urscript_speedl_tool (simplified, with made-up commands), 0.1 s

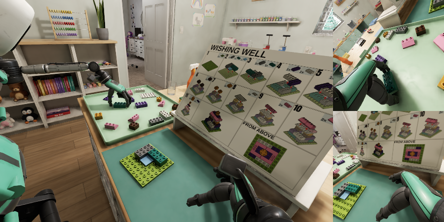R 109 329 233, -49 72 50, 72 0 70, 96, tips 15 -12 123, 21 106 124, 4 106 125, -13 107 122, -28 104 102. L -246 372 740, 0 100 -1, -100 0 -3, 77, tips 15 -1 125, 24 -93 126, 6 -93 125, -10 -40 66, -21 -39 60. Camera 393, 2 48 88, 100 -4 0

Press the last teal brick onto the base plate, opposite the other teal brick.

right: speedl(in_tool([0.000, 0.000, 0.000, 0.00, 0.00, 0.00]), a=5)
right: rq_move(0)
right: set_thumb([0.000, 0.000, 0.000])
right: set_index([0.000, 0.000, 0.000])
right: set_middle([0.000, 0.000, 0.000])
right: set_ring([0.000, 0.000, 0.000])
right: set_little([0.000, 0.000, 0.000])
left: speedl(in_tool([0.000, 0.000, 0.000, 0.00, 0.00, 0.00]), a=5)
left: rq_move(72)
left: set_thumb([0.000, 0.000, 0.000])
left: set_index([0.000, 0.000, 0.000])
left: set_middle([0.000, 0.000, 0.000])
left: set_ring([0.000, 0.000, 0.000])
left: set_little([0.000, 0.000, 0.000])
